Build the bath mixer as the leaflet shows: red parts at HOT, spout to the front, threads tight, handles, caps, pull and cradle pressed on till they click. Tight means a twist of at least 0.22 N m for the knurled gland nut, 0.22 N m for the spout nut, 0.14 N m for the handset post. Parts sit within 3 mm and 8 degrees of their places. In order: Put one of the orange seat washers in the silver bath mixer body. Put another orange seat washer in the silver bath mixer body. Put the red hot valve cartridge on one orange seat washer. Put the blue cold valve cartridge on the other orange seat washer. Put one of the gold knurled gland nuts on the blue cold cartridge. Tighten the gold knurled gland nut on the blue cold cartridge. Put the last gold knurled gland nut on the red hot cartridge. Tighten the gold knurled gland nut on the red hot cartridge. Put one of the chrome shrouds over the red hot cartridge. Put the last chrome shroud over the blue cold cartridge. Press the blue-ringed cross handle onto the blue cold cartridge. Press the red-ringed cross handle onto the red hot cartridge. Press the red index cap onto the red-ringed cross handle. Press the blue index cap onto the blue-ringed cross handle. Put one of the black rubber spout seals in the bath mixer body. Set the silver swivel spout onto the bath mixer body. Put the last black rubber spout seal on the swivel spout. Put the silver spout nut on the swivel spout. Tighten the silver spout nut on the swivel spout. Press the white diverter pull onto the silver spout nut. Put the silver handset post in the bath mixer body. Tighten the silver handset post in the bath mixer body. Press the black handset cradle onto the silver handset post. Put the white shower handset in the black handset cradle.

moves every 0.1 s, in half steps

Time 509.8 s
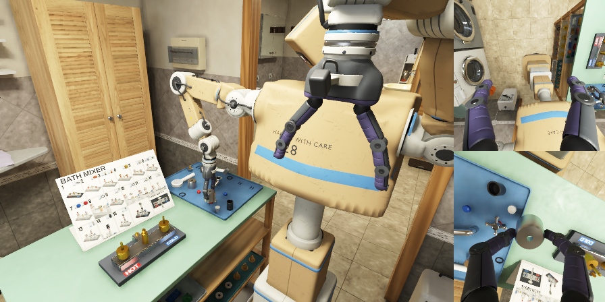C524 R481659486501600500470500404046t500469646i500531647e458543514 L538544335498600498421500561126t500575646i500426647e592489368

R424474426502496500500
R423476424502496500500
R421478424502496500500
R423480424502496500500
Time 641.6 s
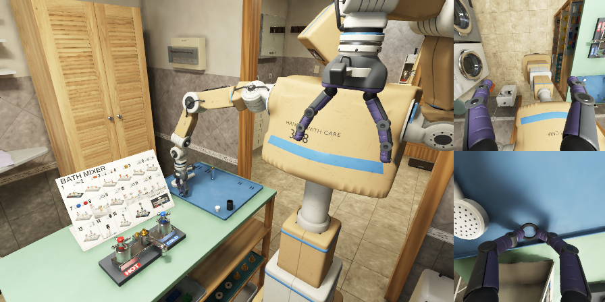C524 R443687532500600501562501421019t500484645i500519646e468565526 L551544355498600498422500562126t500575646i500426647e605488387

hold
hold
R502488500
R502476498
R503462492
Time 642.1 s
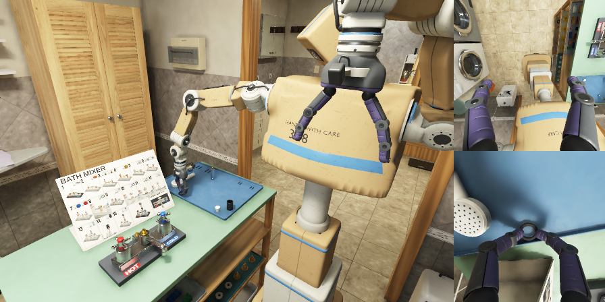C524 R443685532500600501562501421018t500483645i500518645e468563527 L551544356498600498422500562126t500575646i500426647e605488387

R506450481500502500500
R508450469500510500500
R507458461500518500500
R506466451500520498500
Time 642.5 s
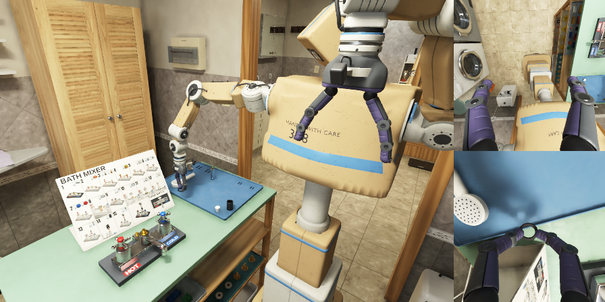C524 R444675525499600502555502416018t500482645i500517645e471556533 L551544355498600498422500562126t500575646i500426647e605488386

R506468445500522498500
R507466439500522500500
R507466441500520500500
R505466441500520500500
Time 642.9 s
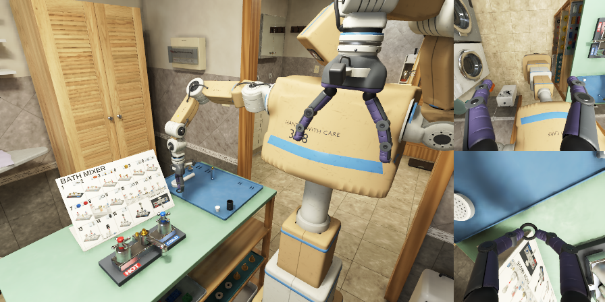C524 R445669512500600502541502409018t500482645i500517645e472554534 L551544355498600498422500562126t500575646i500426647e605488387

R503468437500520500500
R501468437500520498500
R497468442500520498500
R495470442498520500500
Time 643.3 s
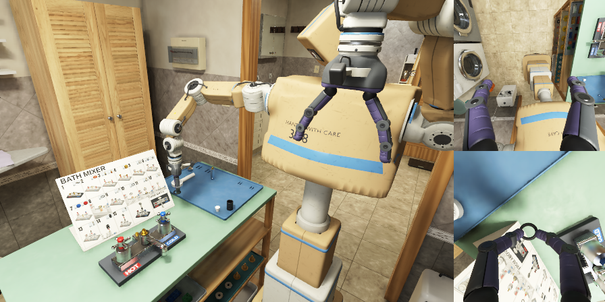C524 R444662500500600501527501404018t500482645i500517645e470555531 L551544355498600498422500562126t500575646i500426647e605488387

R495472440500520500500
R493474440500520500500
R491474441500520500500
R491474439500520500500
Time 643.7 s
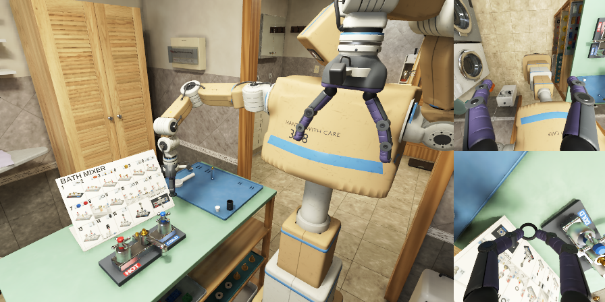C524 R442657487500600501512501401018t500482645i500517645e466556525 L551544355498600498422500562126t500575646i500426647e605488387

R493476440500518500500
R491474437500518500500
R489476439500520500500
R487478439500520500500
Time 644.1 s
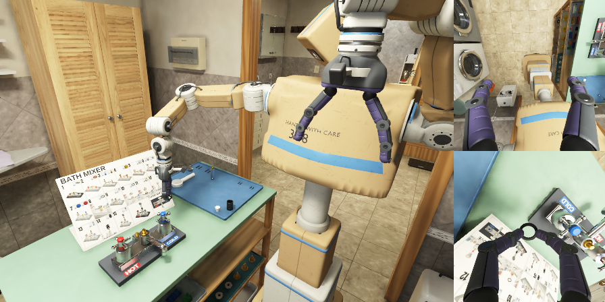C524 R439653474501600501497501400018t500482645i500517645e462557516 L551544355498600498422500562126t500575646i500426647e605488387

R485478437500518500500
R485480437500518500500
R485482437500518500500
R483486438500518500500
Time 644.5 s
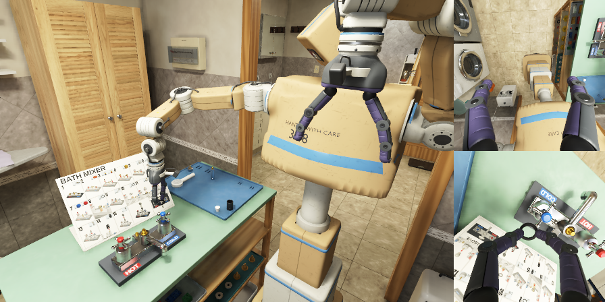C524 R435650460501600501484501401018t500482645i500517645e458558504 L551544355498600498422500562126t500575646i500426647e605488387

R483490438500518502500e488500429
R482494436500518502500
R481498438500518502500
R479506438500518502500
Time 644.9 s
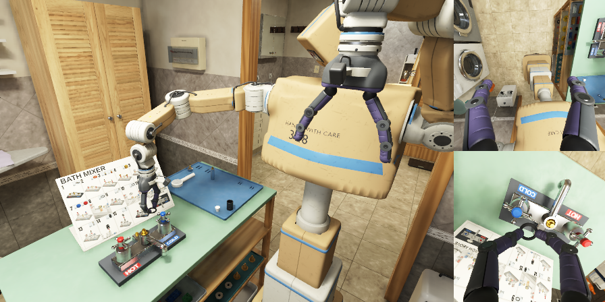C524 R430649446501600501471501404018t500482645i500517645e457559489 L551544355498600498422500562126t500575646i500426647e605488387

R479512442500516502500
R482514448500516502500
R483516456500514502500
R491520473
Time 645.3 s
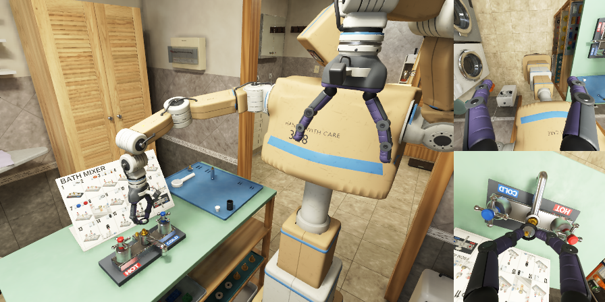C524 R425654436501600501460502408018t500482645i500517645e459562473 L551544355498600498422500562126t500575646i500426647e605488387

R499524488
R504522500
R504514502
R506504501
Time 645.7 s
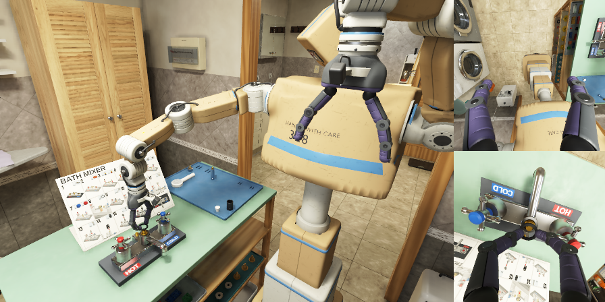C524 R425658435501600501461501408018t500482645i500517645e461565468 L551544355498600498422500562126t500575646i500426647e605488387

R506498501
R506496501500502500500
hold
hold
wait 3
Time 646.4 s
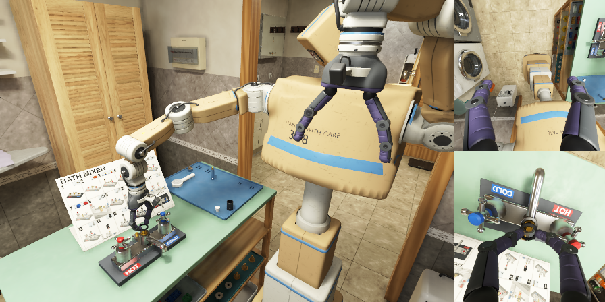C524 R425658435501600501460501408018t500482645i500517645e461566468 L551544355498600498422500562126t500575646i500426647e605488387

R507496505
hold
R506496503
hold
hold
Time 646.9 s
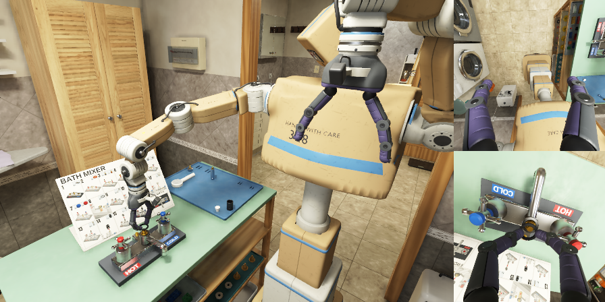C524 R425658435501600501460501408018t500482645i500517645e461566469 L551544355498600498422500562126t500575646i500426647e605488387

R508504497
R507514495
R506516497
R504514502
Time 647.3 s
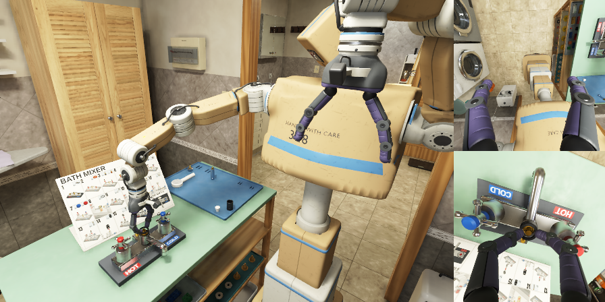C524 R425662434501600501460501408018t500482645i500517645e462567466 L551544355498600498422500562126t500575646i500426647e605488387

hold
R504500504
hold
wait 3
R508496501
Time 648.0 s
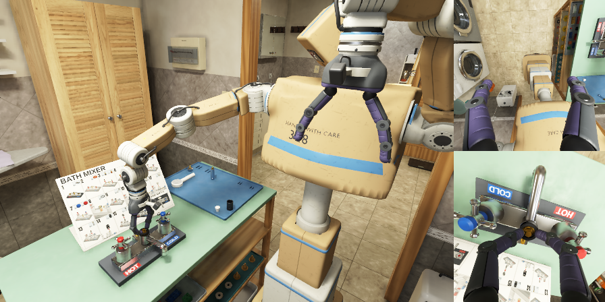C524 R425663434501600501460501408018t500482645i500517645e462568466 L551544355498600498422500562126t500575646i500426647e605488387

R508498501
R506502501
R504502504
R506502503
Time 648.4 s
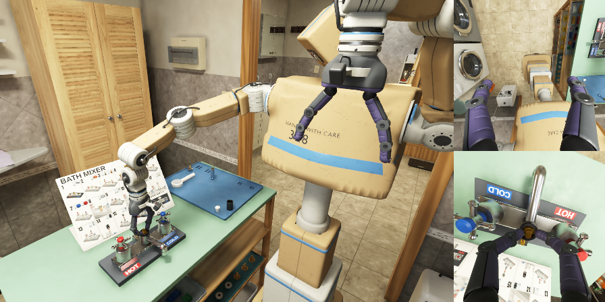C524 R425664434501600501460502408018t500482645i500517645e463569465 L551544355498600498422500562126t500575646i500426647e605488387

R506500503
hold
hold
Rt500503498i500494498
Rt500499500i500499500
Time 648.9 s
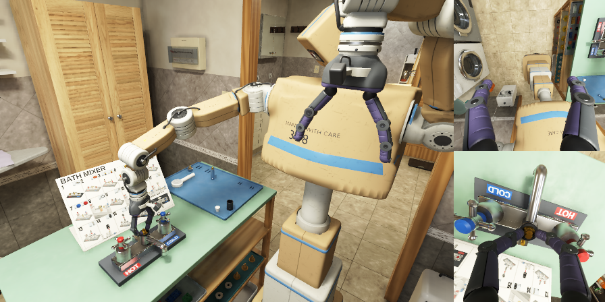C524 R425664434501600501460502408018t500482645i500517645e463569465 L551544355498600498422500562126t500575646i500426647e605488387

R504496502t500494501i500505501
Rt500493501i500507501
Rt500492501i500507501
Rt500494501
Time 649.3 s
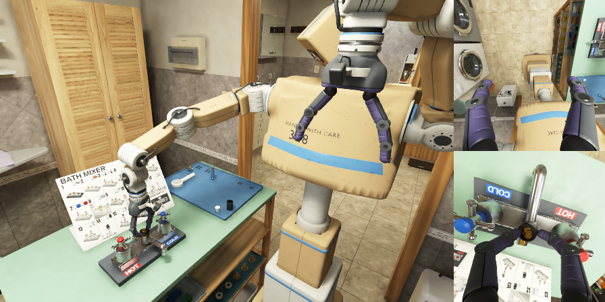C524 R425664434501600501460502408030t500476646i500523646e463570464 L551544355498600498422500562126t500575646i500426647e605488387

Rt500497501
Rt500501500
hold
hold
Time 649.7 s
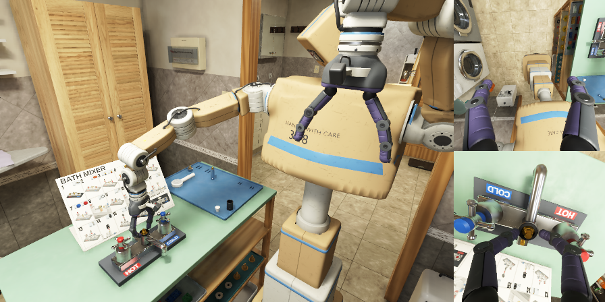C524 R425664434501600501460501408033t500475646i500524646e463570465 L551544355498600498422500562126t500575646i500426647e605488387

R508484503t500499500i500501500
R509468507t500499500
R515454522500502502500t500493500i500507500e478466551
R524442550500508502500e472460588
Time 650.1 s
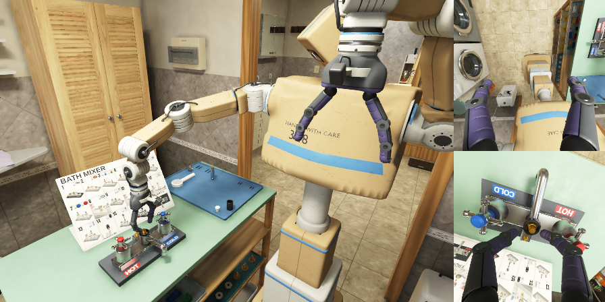C524 R427658437500600501459501409041t500471646i500528646e460565471 L551544355498600498422500562126t500575646i500426647e605488387

R531444577502512504500t500494500i500507500e479464609
R534462597503514506500
R535480607503514506500
R535490609505514505500
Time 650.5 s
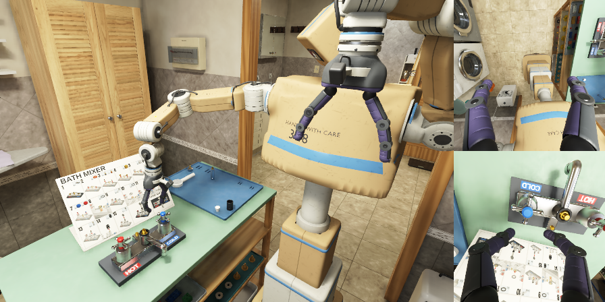C524 R433651458495600503450500414049t500467646i500533646e457560497 L551544356498600498422500562126t500575646i500426647e605488387

R533496607505516505500
R531500609505516505500
R527500610504514504500
R525500614506516503500
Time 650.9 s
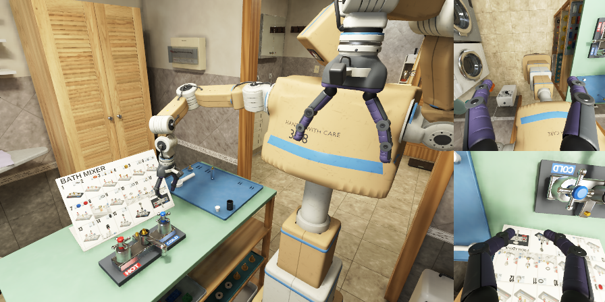C524 R438651481491599507440501420050t500467646i500533646e462557518 L551544355498600498422500562126t500575646i500426647e605488387

R523500610505516505500
R523500612505514505500
R521500610505514505500
R519500611507516505500
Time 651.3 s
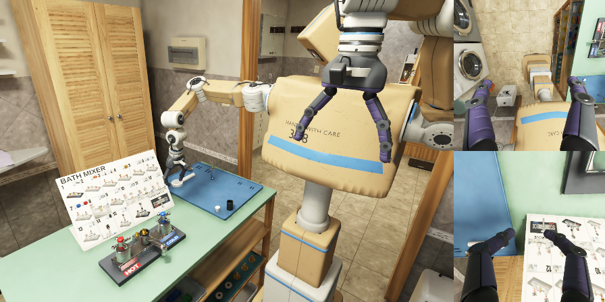C524 R442652505488599512431501427050t500467646i500533646e471552534 L551544355498600498421500562126t500575646i500426647e605488387

R517500609507516505500e545482555
R515500609505514505500e546482549
R513502611505514505500e548482545
R511502607506514503500
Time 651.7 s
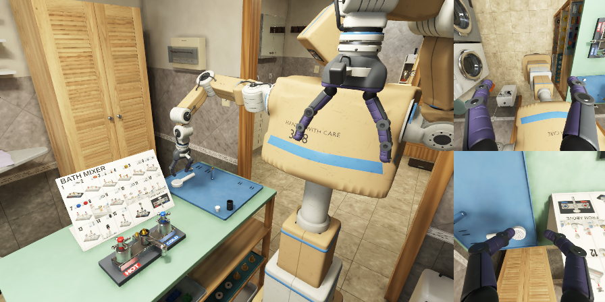C524 R444653529486598517424501435050t500467646i500533646e482548544 L551544355498600498422500562126t500575646i500426647e605488387

R509504610507514505500
R509504610505514505500
R507506614507514505500
R505508612507514505500
